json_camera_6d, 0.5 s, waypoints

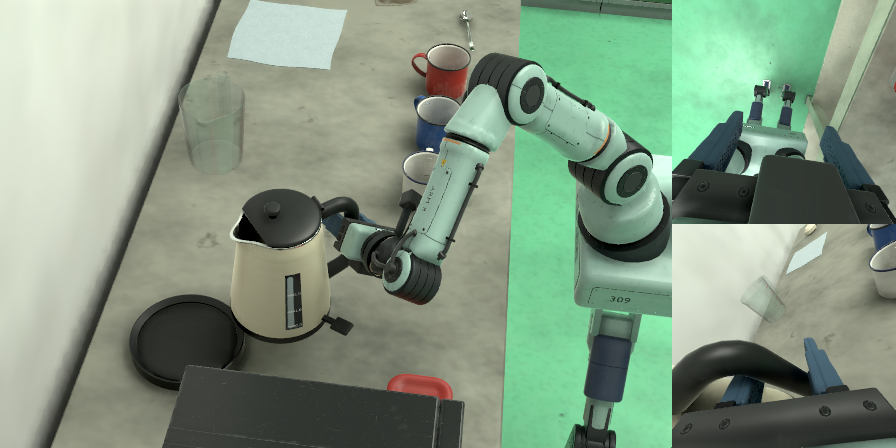R 13 -7 1749, -42 -36 83, 84 18 50, 47. L 542 45 1439, -2 71 71, -99 -11 8, 94. Camera 1407, 2 -71 -71
{"right": {"position": [0.013, -0.007, 1.749], "rotation": [0.333, -0.914, -0.230, 0.845, 0.181, 0.504], "gripper": 0.047}, "left": {"position": [0.542, 0.045, 1.439], "rotation": [-0.140, 0.697, -0.703, -0.990, -0.114, 0.084], "gripper": 0.094}}

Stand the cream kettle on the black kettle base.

{"right": {"position": [-0.117, 0.009, 1.727], "rotation": [0.343, -0.922, -0.181, 0.807, 0.190, 0.560], "gripper": 0.039}, "left": {"position": [0.543, 0.045, 1.439], "rotation": [-0.140, 0.697, -0.703, -0.990, -0.114, 0.084], "gripper": 0.094}}
